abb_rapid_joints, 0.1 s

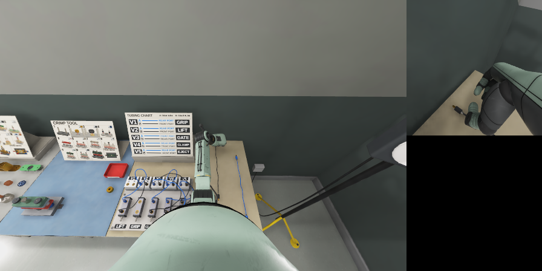R joints 0 24 75 -35 -73 89, 750 -101 98, 38 5 -92, 19 -98 2, 9, tips 22 36 128, 23 77 131, 8 53 89, -13 49 80. Torso joints 705. Base. Head 0 49. Camera 109 0 903, 66 0 -75, 0 -100 0
MoveAbsJ [-0.4,23.8,75.4,-35.2,-72.8,89.2], vmax, fine, tool0;
g_MoveTo 9.3;
Set_thumb [21.9,36.2,128.5];
Set_index [23.4,76.6,130.6];
Set_middle [8.1,52.6,89.0];
Set_ring [-13.4,48.8,79.6];
Set_torso [705.0];
Set_base [0.0,0.0,0.0];
Set_head [0.1,48.8];

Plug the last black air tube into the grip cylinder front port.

MoveAbsJ [-0.2,24.4,68.9,-35.4,-68.6,92.9], vmax, fine, tool0;
g_MoveTo 9.5;
Set_thumb [22.1,35.8,129.3];
Set_index [23.1,76.3,130.5];
Set_middle [8.1,52.7,89.2];
Set_ring [-13.4,48.8,79.4];
Set_base [0.1,0.0,0.0];
